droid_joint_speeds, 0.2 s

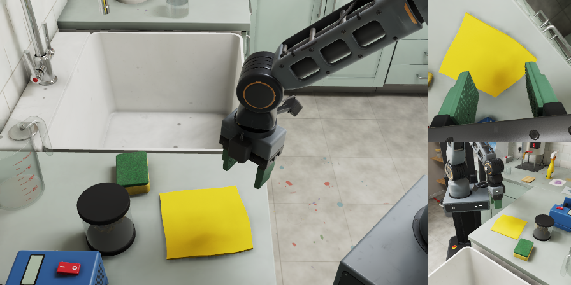R joints -34 10 120 0 46 -65, 380 217 127, 6 4 -100, -99 -16 -7, 56. Torso joints 517. Camera 6 667 709, 53 -52 -67, -70 -72 1

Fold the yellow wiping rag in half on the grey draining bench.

[-0.05, 0.19, 0.03, 0.03, -0.24, -0.67, 0.40, 0.000]
